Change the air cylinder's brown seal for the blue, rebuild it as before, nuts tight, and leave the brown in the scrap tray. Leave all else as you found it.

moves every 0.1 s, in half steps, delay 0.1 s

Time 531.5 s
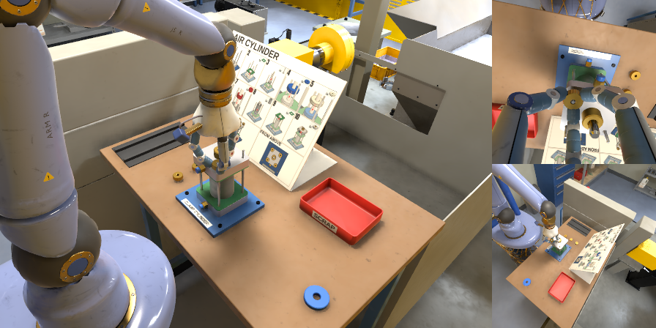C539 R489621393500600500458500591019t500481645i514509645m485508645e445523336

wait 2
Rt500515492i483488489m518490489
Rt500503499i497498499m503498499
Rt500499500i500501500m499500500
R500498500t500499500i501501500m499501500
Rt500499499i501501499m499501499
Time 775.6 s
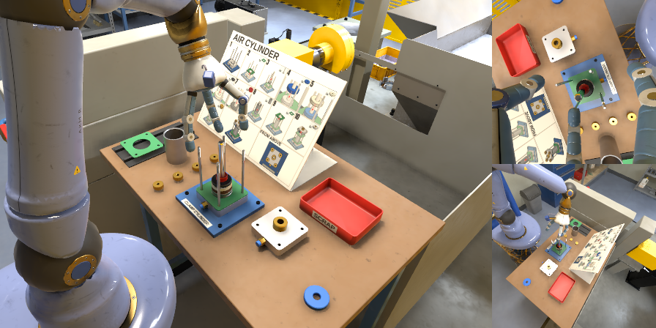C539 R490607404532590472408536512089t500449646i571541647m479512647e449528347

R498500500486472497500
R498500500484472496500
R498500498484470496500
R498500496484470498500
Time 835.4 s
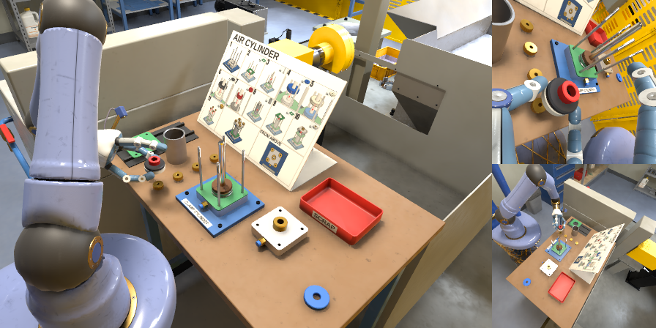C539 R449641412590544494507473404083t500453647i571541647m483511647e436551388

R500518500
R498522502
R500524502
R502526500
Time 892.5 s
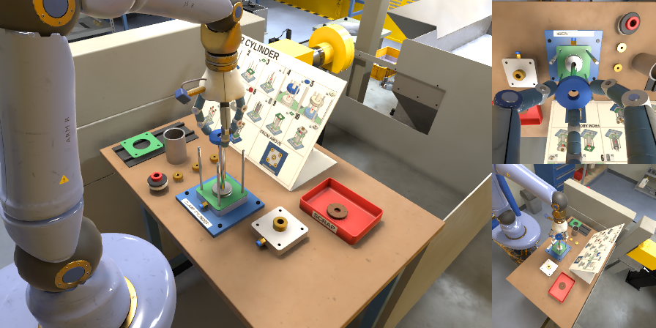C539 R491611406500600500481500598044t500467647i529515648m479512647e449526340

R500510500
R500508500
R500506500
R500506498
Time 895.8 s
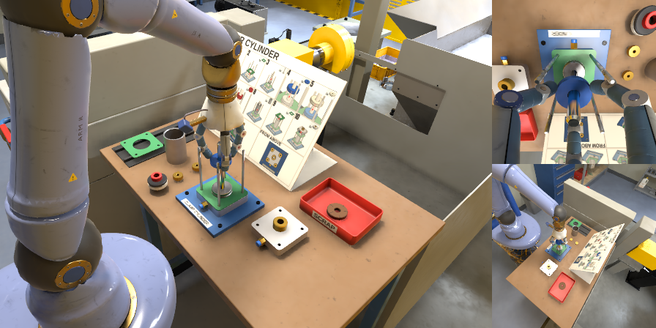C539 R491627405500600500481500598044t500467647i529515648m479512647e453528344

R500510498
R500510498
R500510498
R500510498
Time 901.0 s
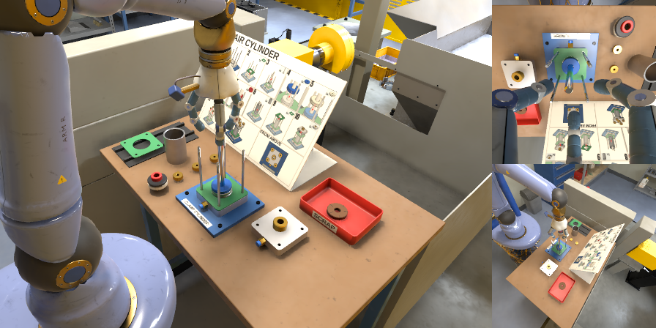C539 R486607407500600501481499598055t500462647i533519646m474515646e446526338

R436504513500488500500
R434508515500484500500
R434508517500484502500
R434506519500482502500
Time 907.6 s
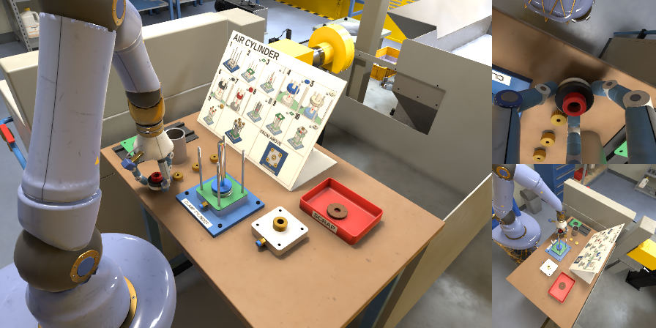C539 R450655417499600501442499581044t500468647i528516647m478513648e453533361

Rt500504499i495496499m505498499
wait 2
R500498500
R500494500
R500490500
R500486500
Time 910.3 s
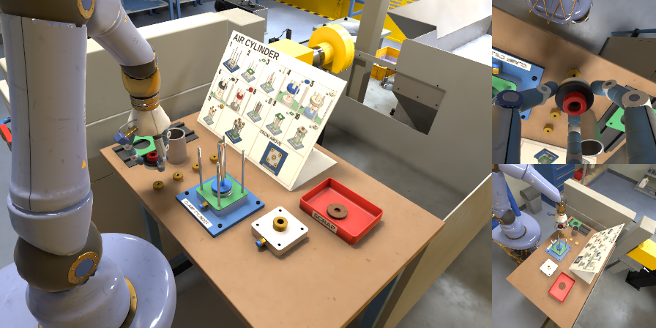C539 R450637417500600500444500583044t500468647i529516647m478513648e447528349

R500460500500508500500
R500458500500508500500
R500460498500508500500
R502460498500510500500
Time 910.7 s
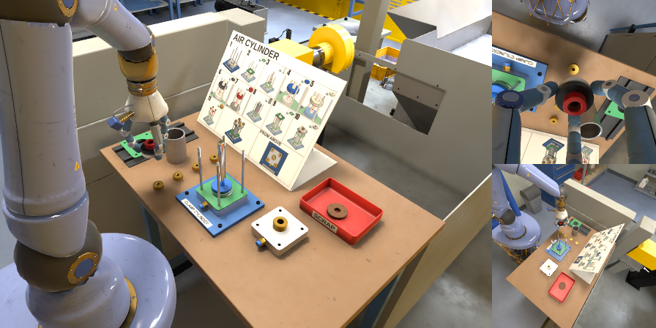C539 R450628416500600501450499586044t500468647i529516647m478513648e445527345

R502458500500510500500
R502458500498510500500
R508456501498510500500
R516456498500508500500
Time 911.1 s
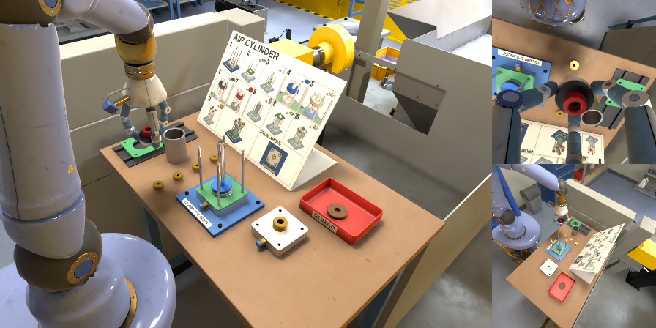C539 R451618417500600500457500590044t500468647i529516647m479513648e442526341

R525458495500508500500
R531462491500510500500
R537470490500510500500
R541480488500510500500
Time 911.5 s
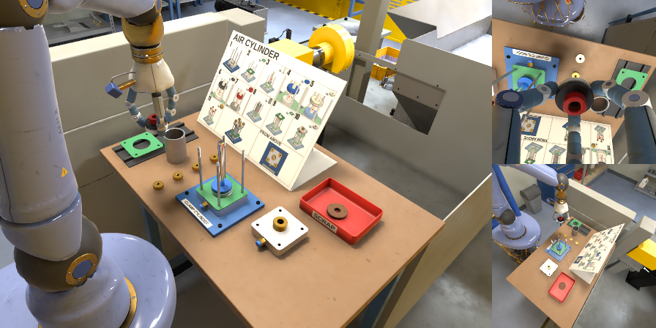C539 R457610415500600501463499593044t500468647i529516647m479513648e441525338

R543488489498510500500
R544496487498510500500
R546500487500510500500
R546500487500510500500
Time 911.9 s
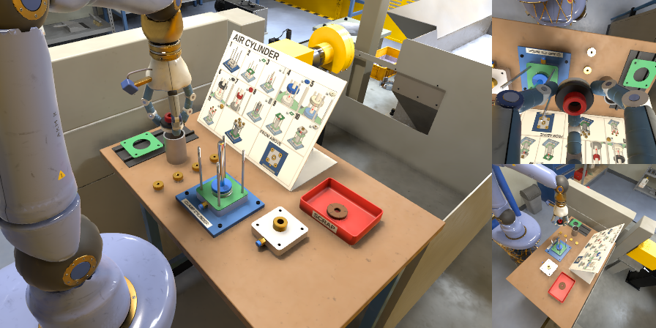C539 R467609412500600500470500595044t500468647i529516647m478513648e442525337

R541498488500510500500
R539498490500510498500
R539498492500508498500
R541498490500508500500
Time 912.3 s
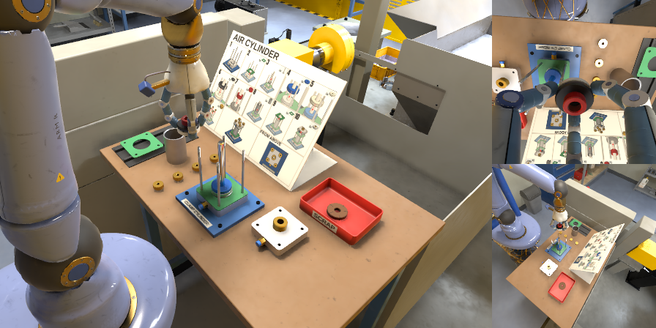C539 R476609410500600500477500597044t500468647i529516647m478513648e444525338

R539498490500508500500
R535498490498506498500
R533498489
R531498491
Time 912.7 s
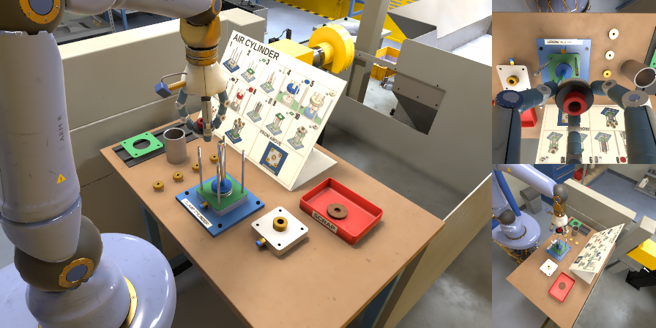C539 R484609407500600500481500598044t500468647i529516647m478513648e446526339

R529498493
R527500493
R523502492
R519506494
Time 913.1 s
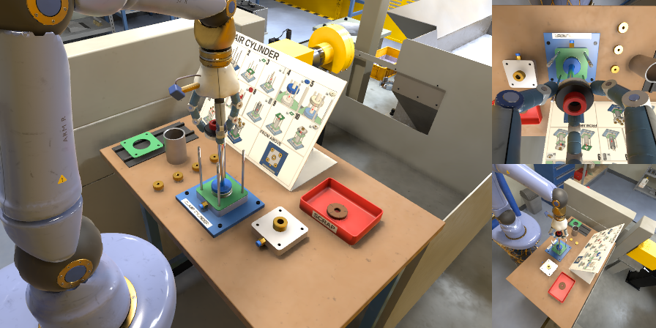C539 R490609406500600500481500598044t500468647i529516647m478513648e448526339

R510510497
R504512498
hold
hold
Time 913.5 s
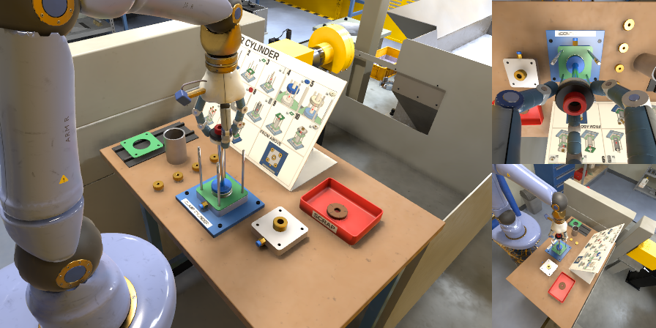C539 R491611405500600500481500598044t500468647i529516647m478513648e449526340

R500500500
hold
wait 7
R500498502
R500500504
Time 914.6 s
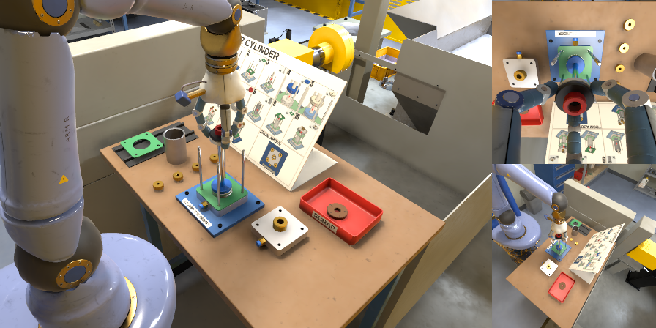C539 R491611405501600500481500598044t500468647i529516647m478513648e449526340

R498504504
R498504502
R500504500
R500506500
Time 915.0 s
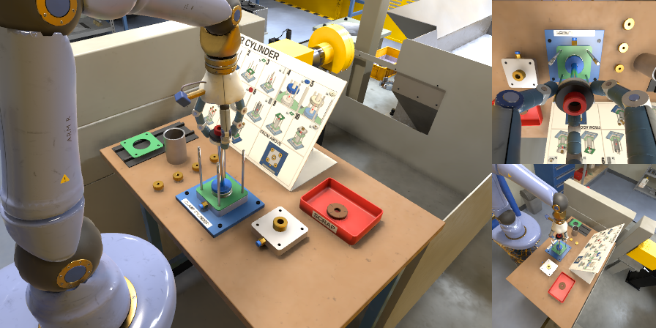C539 R491612406501600500481500598044t500468647i529516647m478513648e449526340

R500508502
R500508502
R502506500
R500506500
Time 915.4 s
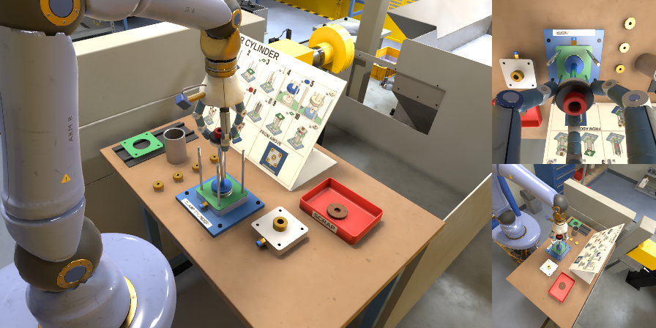C539 R491614406501600500481500598044t500468647i529516647m479513648e450527341

R500508500
R500508500
R500508500
R498508500
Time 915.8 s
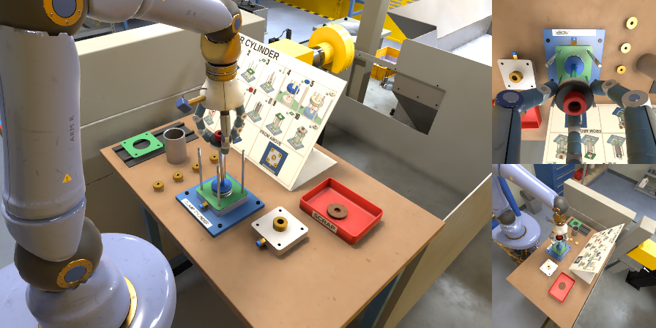C539 R491616406501600500481500598044t500468647i529516647m479513648e450527341

R500506498
R500506500502500500500
R500508500
R500506500
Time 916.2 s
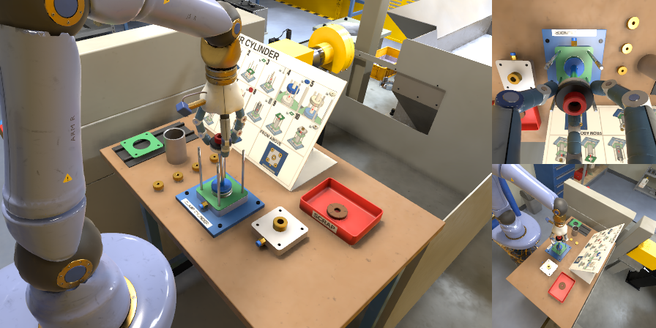C539 R491618406500600500481500598044t500468647i529516647m479513648e450527342

R500502500
hold
hold
R500502500
R500504500
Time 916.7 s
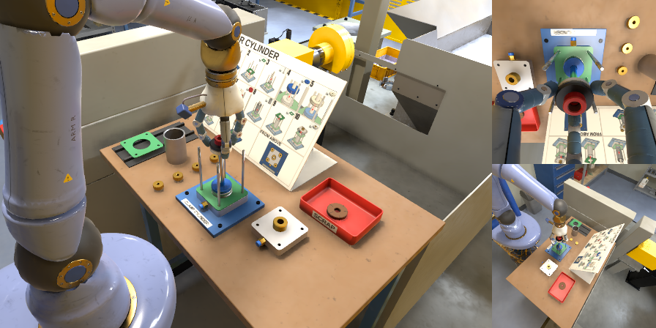C539 R491619406500600500481500598044t500468647i529516647m479513648e451527342

R500506498
R502508498
R502508498
R500508498
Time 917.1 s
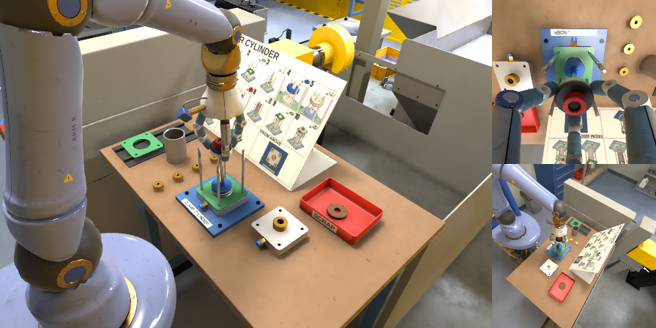C539 R491621406500600500481500598044t500468647i529516647m479513648e451527342

R500508498
R500508500
R500508500
R500508500
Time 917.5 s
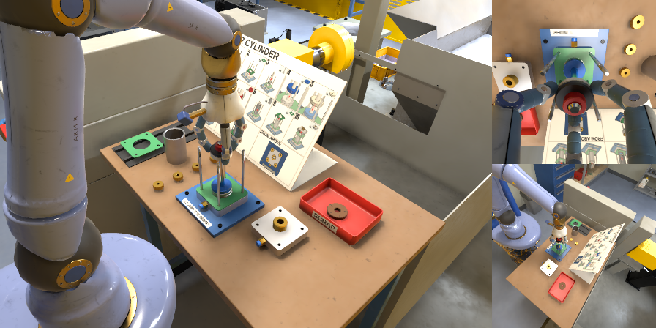C539 R491623406500600500481500598044t500468647i529516647m479513648e451527343

R500508500
R500508500
R500508500
R500506500
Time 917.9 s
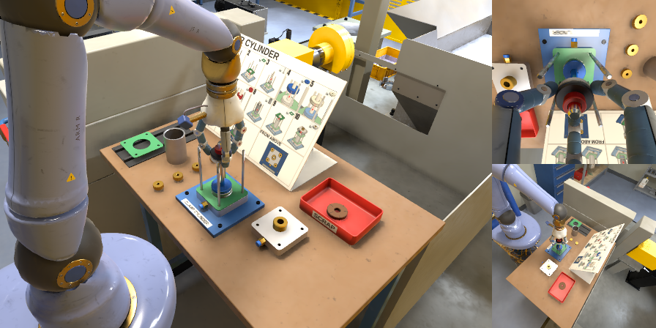C539 R491625406500600500481500598044t500468647i529516647m479513648e452527343

R500504500
R500502500
hold
hold
hold
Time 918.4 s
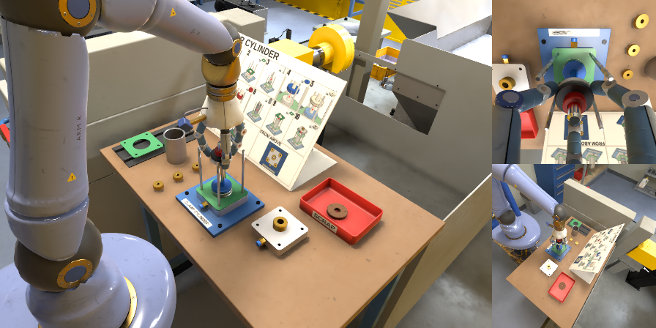C539 R491625406500600500481500598044t500468647i529516647m479513648e452527343

R500504500
R500510498
R502510500
R502510500
R500510500
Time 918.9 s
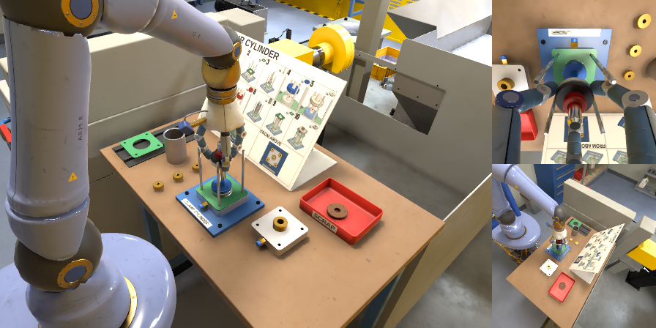C539 R491627406500600500481500598044t500468647i529516647m479513648e453528344

R500510500
R502510500
R502510500
R500508500
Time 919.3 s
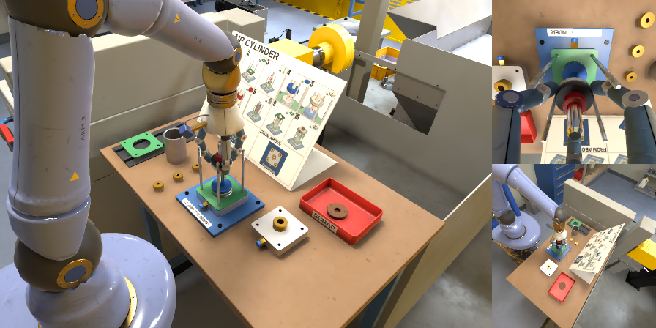C539 R492630406500600500481500598044t500468647i529516647m479513648e454528345

R500508500
R500510500
R500510500
R498508500
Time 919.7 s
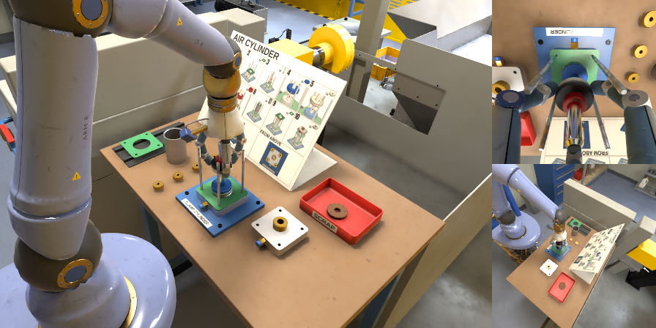C539 R491632406500600500481500598044t500468647i529516648m479513647e455528346

R498508500
R498510500
R500510498
R502510500
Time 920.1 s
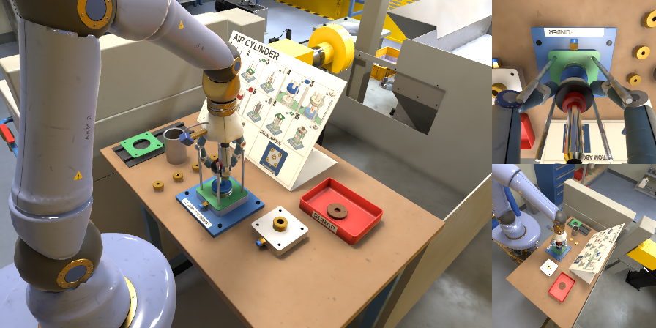C539 R491635406500600500481500598044t500468647i529516648m479513648e456529347

R502508500
R502504500
hold
R500500500
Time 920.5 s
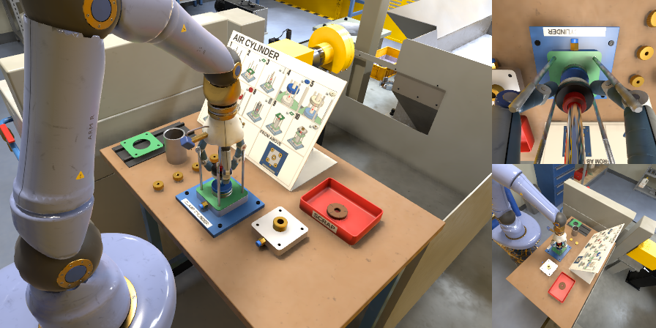C539 R491636406500600500481500598044t500468647i529516648m479513648e456529347

hold
Rt500493500i504503500m496502500
Ri505503500
Rt500493500
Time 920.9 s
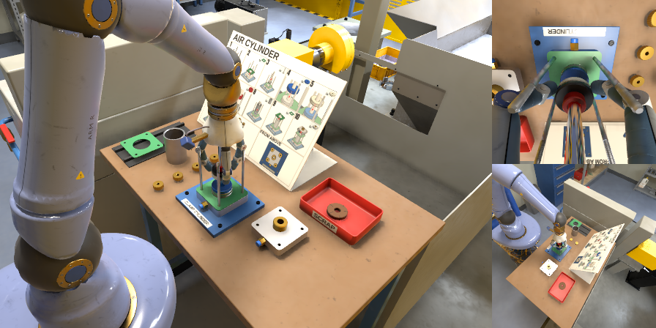C539 R491636406500600500481500598051t500463647i531518648m476514647e456529347

Rt500497500m497502500
Rt500500499i500500499m499501499
Rt500502499m499500499
Rt500502500
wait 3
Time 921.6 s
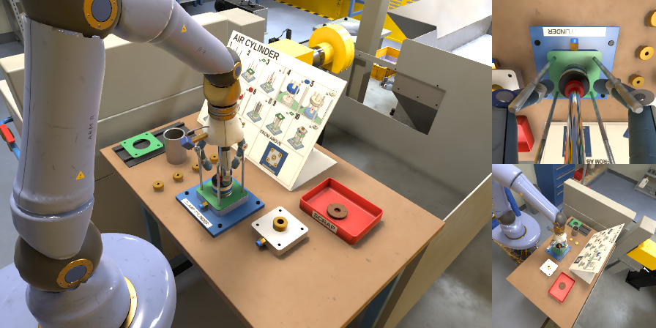C539 R491636406500600500481500598054t500463647i533518647m474515647e456529347

R500496500
R498490500
R498488500
R500490500
hold
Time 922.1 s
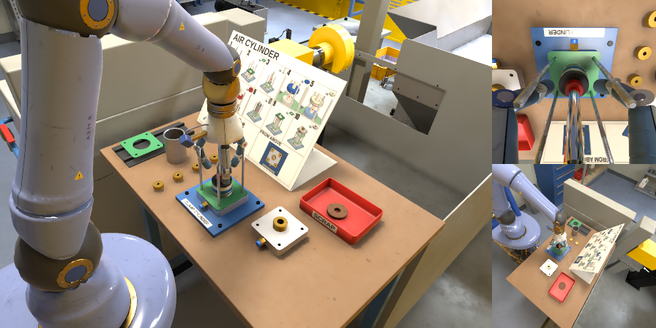C539 R491634406500600500481500598054t500463647i533518647m474515647e455529346

hold
hold
Rt500518500i489494501m508495502
hold
Ri489494500m509495501
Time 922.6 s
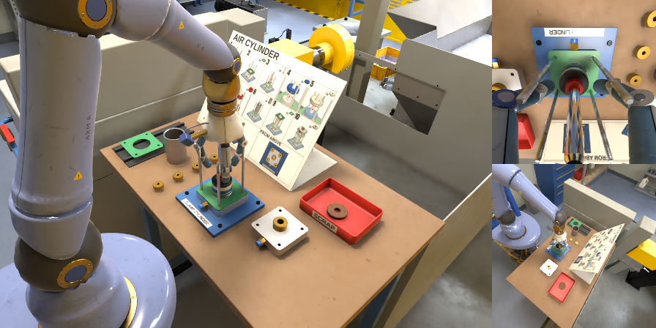C539 R491634406500600500481500598042t500472647i528516647m477513648e455529346

Ri491495499m511494498
Rm509495498
hold
hold
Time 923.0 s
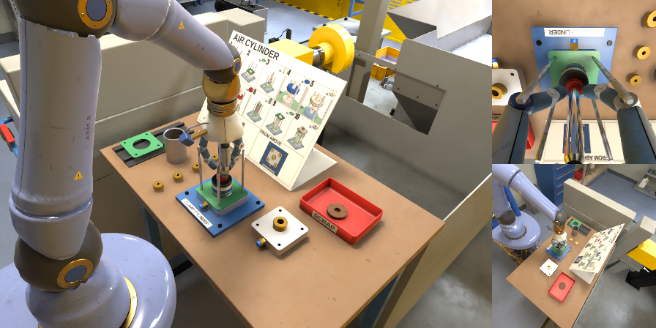C539 R491634406500600500481500598020t500480647i518510647m488507647e455529346

hold
hold
Rt500504500i496498500m502499500
hold
hold
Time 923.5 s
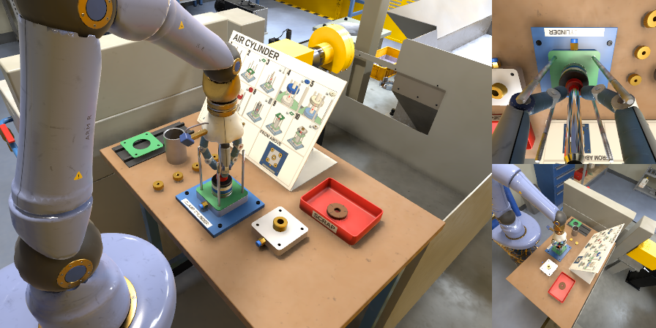C539 R491634406500600500481500598013t500483647i515508647m491505647e455529346

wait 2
Ri498499499
Rt500501499
Ri497498499
Rt500502499
hold
Ri497498498
hold
Rt500502500
hold
R500502500
R500506500
R500506500
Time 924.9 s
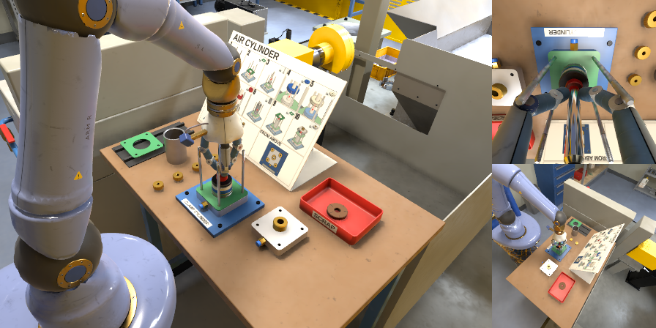C539 R491635406500600500481500598011t500485647i513508646m491505647e456529347

R500506500
hold
R500504500
R500504500
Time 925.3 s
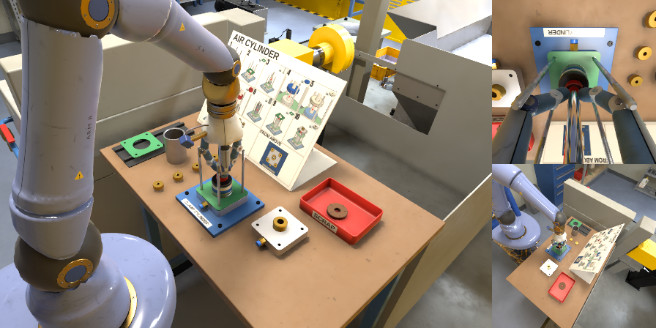C539 R491635406500600500481500598011t500485647i512508646m491505647e456529347

R502506500
hold
hold
R500502500
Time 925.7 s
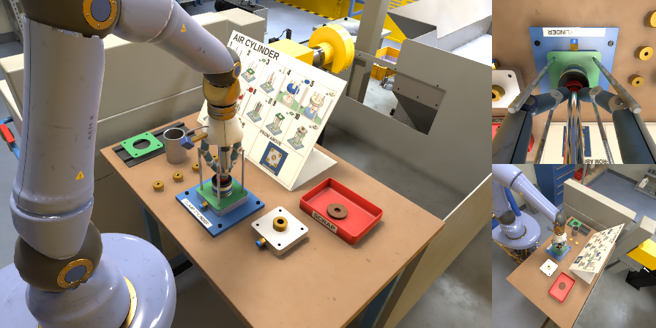C539 R491636406500600500481500598011t500485647i512508646m491505647e456529347

hold
hold
hold
R502504500
hold
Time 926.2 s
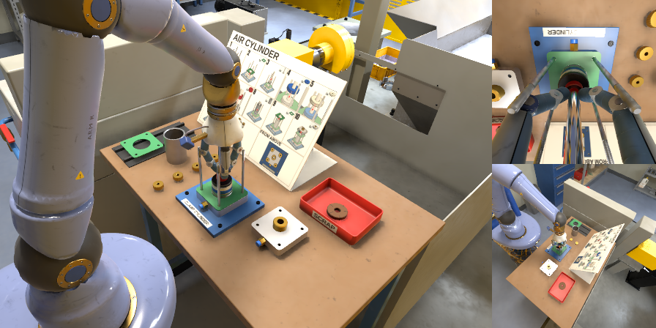C539 R491636406500600500481500598011t500485647i512508646m491505647e456529347

Rt500500499i501500501
Ri502500502
Ri503500503
Rt500500499
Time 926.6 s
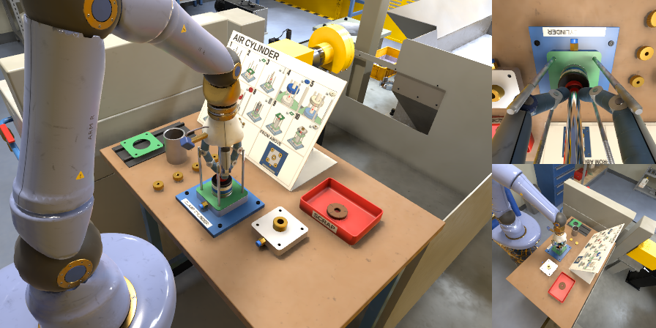C539 R491636406500600501481500598011t500484646i513508646m491505647e456529347

Ri503499502
R500500500t500501500
Rt500503500i504500501
Rt500504501i504500500
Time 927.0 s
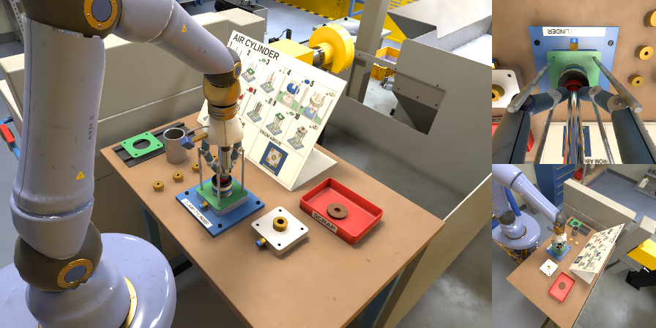C539 R491636406500600501481499598012t500484646i514507648m491505647e456529347

Ri503501499
Rt500504500i502500499
Rt500502499i499500499
Rt500496499i503503500m496503500
Rt500489497i507505500m492505500
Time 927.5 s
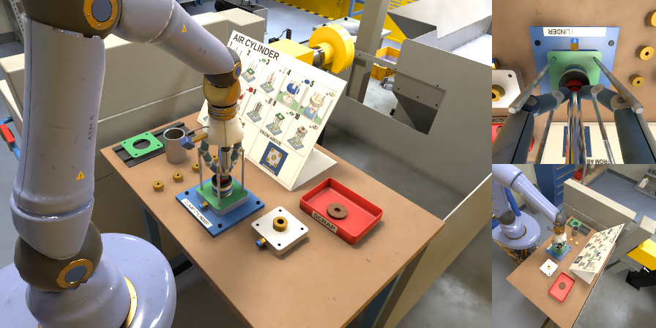C539 R491636406500600500481500598012t500486647i516508647m491505647e456529347

Rt500490497
Rt500486499
Rt500494501
Rt500498502
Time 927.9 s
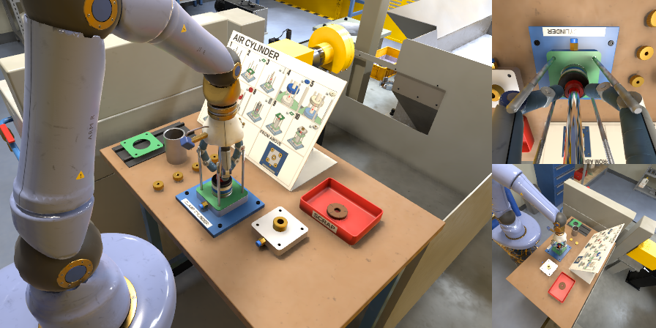C539 R491636406500600500481500598033t500472645i523513647m484510647e456529347

Rt500502501
Rt500502501
Rt500502500
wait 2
R500492500
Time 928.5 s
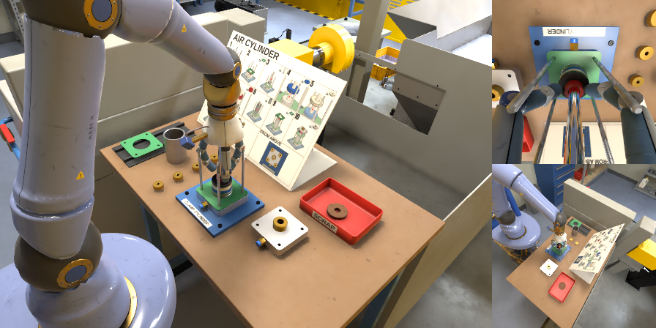C539 R491636406500600500481500598032t500473647i523513647m484510647e456529347

R500484500
R500480500
R502478500
R502476500
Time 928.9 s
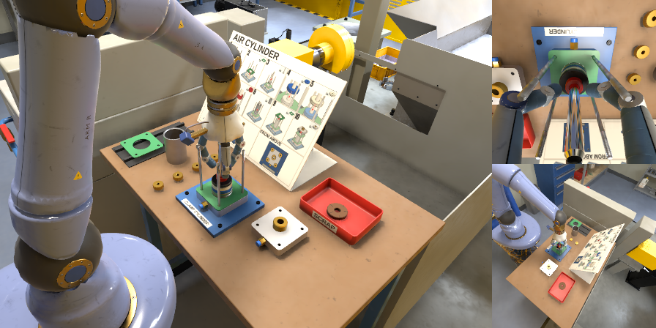C539 R492632406500600501481500598032t500473647i523513647m484510647e455528346

R500476500
R500480500
R500486500
R500492500
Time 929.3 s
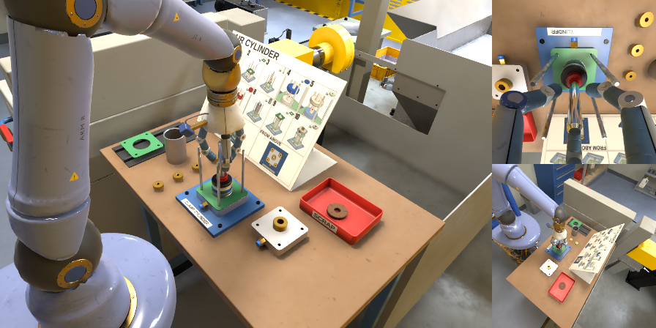C539 R492628406500600501481500598032t500473647i523513647m484510647e453528344

hold
hold
hold
R500490500t500496500i503502500m490505500
R500478500t500491500i508505500m485508500
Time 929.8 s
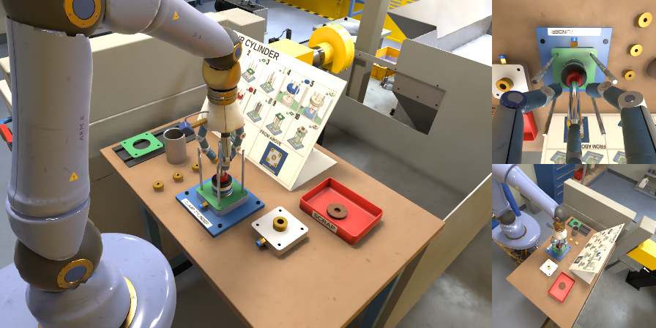C539 R492627406500600500481500598032t500473647i523513647m483510647e453528344

R498468500t500486500i512508500m482510500
R498462500t500486500i513508500m485509500
R500458502t500490500
R500458502
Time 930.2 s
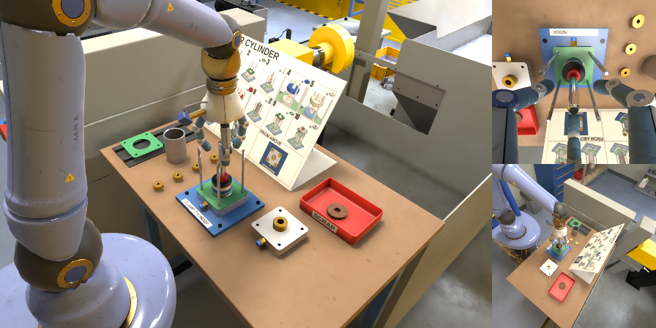C539 R491620406501600501481499598067t500458647i536521647m464520647e450527342

R500452502
R500448504
R488458515
R473472529
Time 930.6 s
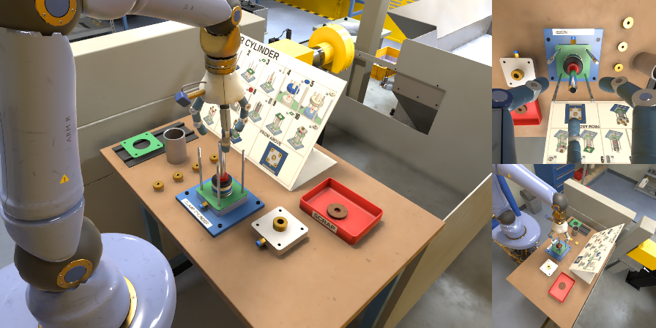C539 R491609407501600501481499598073t500455647i538522647m462522647e449526340

R464488540
R461500544
R459506548
R458504550
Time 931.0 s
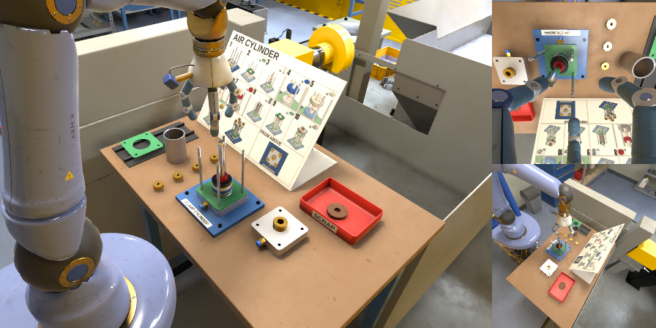C539 R483607416501600500481500598073t500455647i539522647m462522647e450527345

R458504552
R458504554
R456502554
R456500552
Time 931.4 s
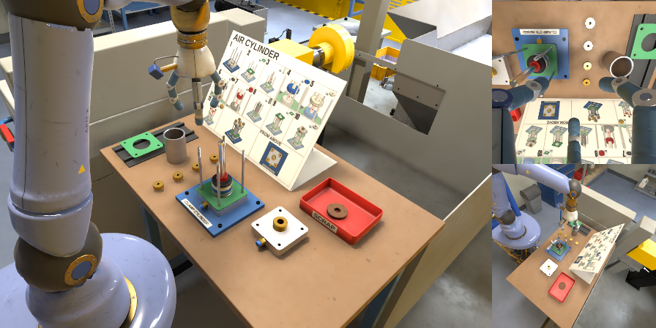C539 R474608428501600500481500598073t500455647i539522647m462522647e452530352

R454500549
R457502548
R459510546
R461520546
